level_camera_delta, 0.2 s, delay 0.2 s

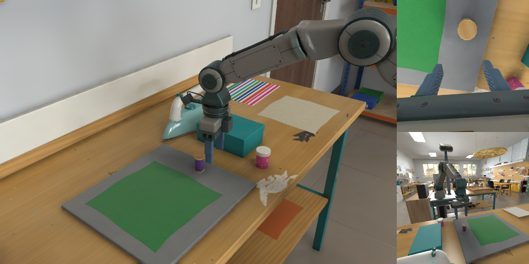R 44 563 883, 1 100 0, 42 0 91, 65. Camera 659, 0 49 87, 100 0 0

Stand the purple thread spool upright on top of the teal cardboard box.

R459495532500501500505
